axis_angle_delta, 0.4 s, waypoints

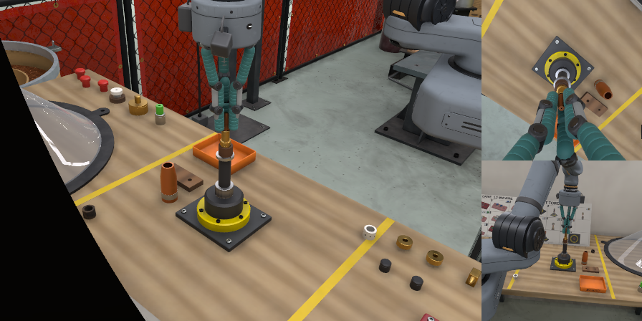R 403 410 209, -1 -1 -100, 32 95 -1, 10. Base. Camera 55 963 558, 42 -73 -55, -85 -52 4

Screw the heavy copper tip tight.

rotation: 0.00 0.00 -1.00 51.9; gripper: 0.0
base: 0.0 0.0 0.0
